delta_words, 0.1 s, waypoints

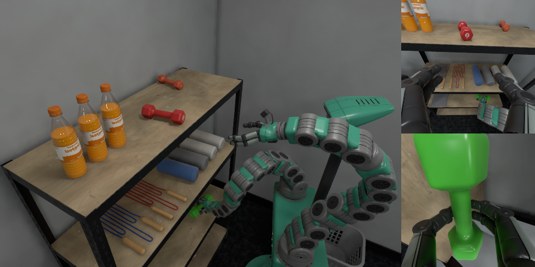R -4 1385 1168, -51 58 64, -43 -81 39, 21, tips 0 -28 147, 12 9 144, -12 10 144. L 145 522 776, -79 37 50, 53 0 85, 97, tips 0 58 145, 12 -56 147, -12 -56 147. Camera 2061, 0 56 83, 100 0 0

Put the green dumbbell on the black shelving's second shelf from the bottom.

R right 8 down 6 away 27 tipaway 1 cw 6 close 16t500538483i500488494m500487494 L right 0 open 1t500501500i500500500m500500500
